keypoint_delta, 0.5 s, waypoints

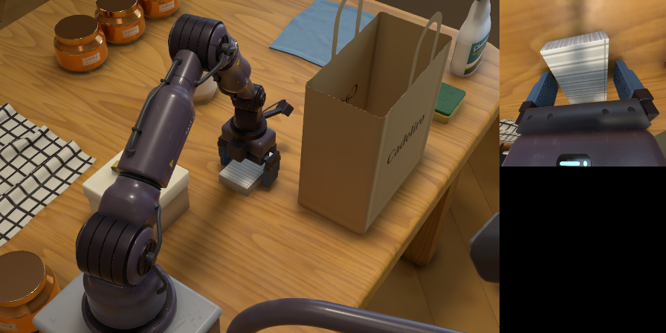R -7 979 947, 0 100 0, 81 0 -58, 94. Camera 1760, 0 72 70, 100 1 0

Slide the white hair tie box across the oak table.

R500500500529499479471499521
